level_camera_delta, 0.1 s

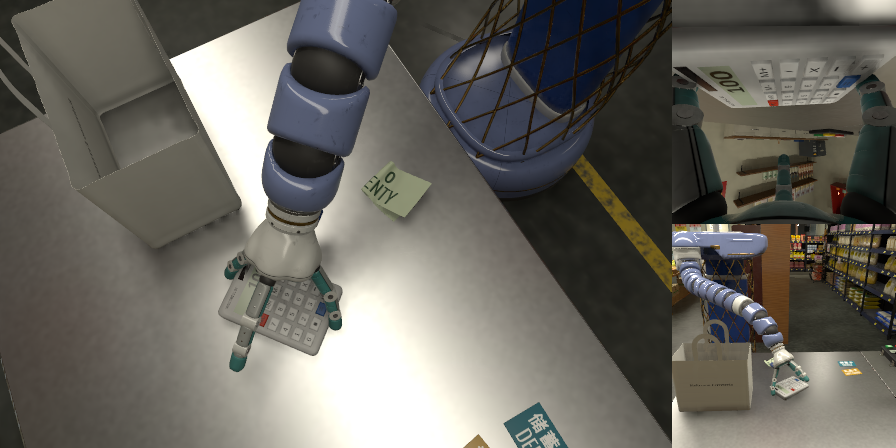R -112 631 103, -26 75 -61, 65 -33 -68, 142, tips 0 -96 139, 75 46 144, -71 41 146. Camera 671, -4 94 34, 100 4 0

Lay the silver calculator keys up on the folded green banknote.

R500492502499500500500t500508504i494488504m500500500
